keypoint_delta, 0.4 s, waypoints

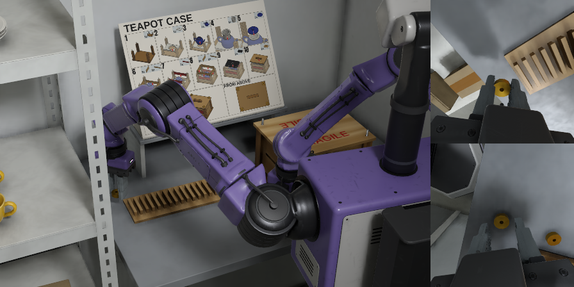R 182 1091 1364, 0 100 0, -81 0 58, 40. L -244 1076 1438, 0 100 0, 94 0 -35, 24. Base. Camera 1133, 0 54 84, 100 -1 0

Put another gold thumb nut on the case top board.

R500528498500499501500499500 L500500500477500509523500492
